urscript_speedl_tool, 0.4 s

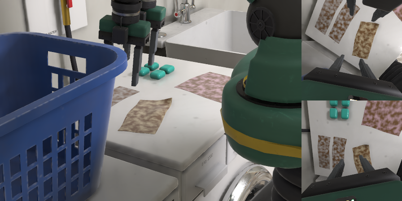R -49 428 1260, -13 99 4, 96 14 -26, 56. L -87 427 1115, -13 99 4, 96 13 -25, 56. Camera 563, -2 40 92, 100 4 0

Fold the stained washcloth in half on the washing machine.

speedl(in_tool([-0.001, 0.011, -0.024, -0.05, 0.00, 0.00]), a=5) # right
rq_move(124) # right
speedl(in_tool([-0.001, 0.012, -0.024, -0.04, 0.00, 0.00]), a=5) # left
rq_move(125) # left
